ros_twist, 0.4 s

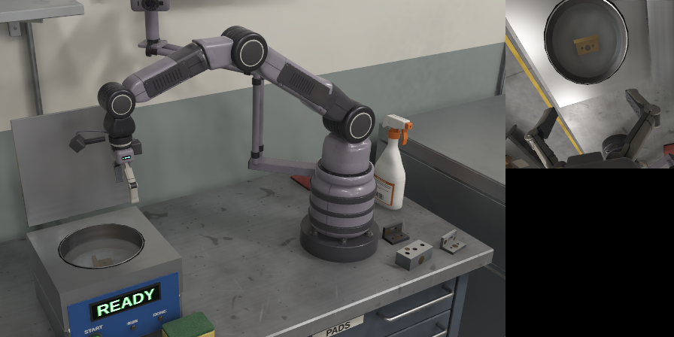R 393 -402 286, -2 2 -100, -76 -65 0, 92. Camera 1498 133 919, -88 -21 -43, -24 97 1

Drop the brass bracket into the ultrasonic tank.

twist: {linear: {x: -0.059, y: 0.098, z: 0.088}, angular: {x: 0.00, y: 0.00, z: 0.00}}
gripper: {position: 0.092}
